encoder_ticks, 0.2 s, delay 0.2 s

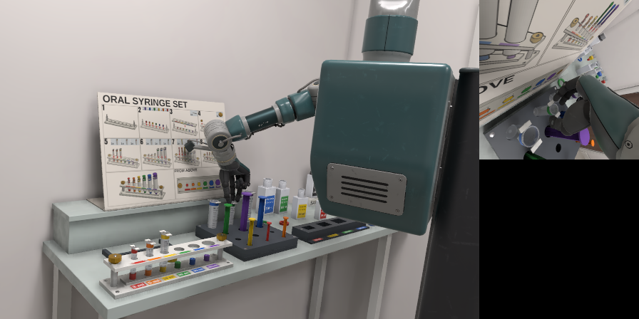R joints 103 52 -125 92 -110 91 -60, 524 -375 111, -17 -1 -99, 15 -99 -1, 29, tips 15 24 124, 24 68 125, 6 69 125, -10 40 66, -21 39 60. Torso joints 756. Base. Camera -87 645 411, 50 -85 -15, -85 -52 10
3215,2642,626,3100,793,3087,1370,29,15,24,124,24,68,125,6,69,125,-10,40,66,-21,39,60,756,0,0,2048

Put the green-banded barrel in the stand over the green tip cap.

3200,2640,625,3095,787,3074,1377,16,15,30,124,24,60,125,6,60,125,-10,40,65,-21,39,60,756,0,0,2048
